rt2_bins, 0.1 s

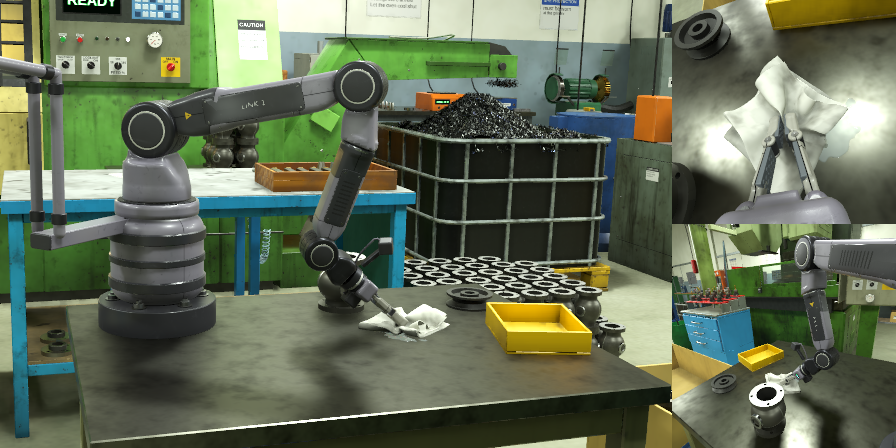R 377 191 820, 52 55 -65, 72 -69 -1, 3. Camera 994 -1300 1274, -44 88 -18, 89 45 3

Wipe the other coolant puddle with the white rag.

0 129 117 128 128 127 123 254
